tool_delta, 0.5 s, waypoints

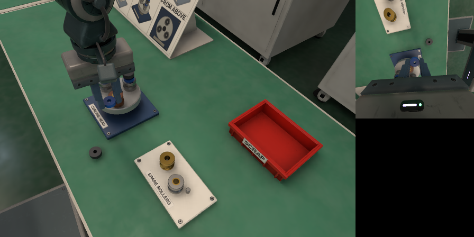R -121 393 348, 0 100 0, -88 0 -48, 25. Base. Camera 528, 4 79 61, 100 -5 0

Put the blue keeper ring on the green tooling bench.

R576545548500500500494 B500500500
